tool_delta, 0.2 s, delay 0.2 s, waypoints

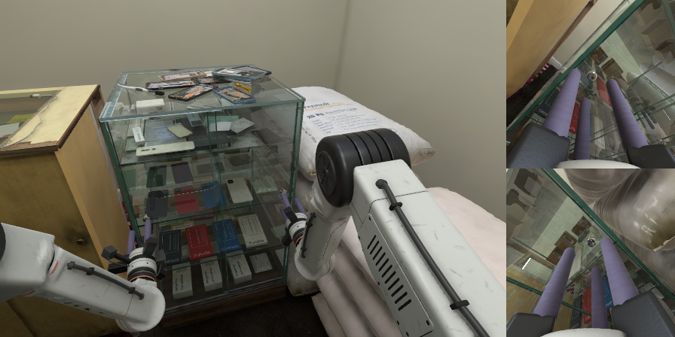R 115 573 721, -18 0 98, 98 0 18, 49. L -315 572 583, -29 0 96, 48 -87 14, 49. Camera 1192, 0 52 85, 100 0 0

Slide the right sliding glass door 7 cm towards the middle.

R501501510501500500500 L500501510501498501500
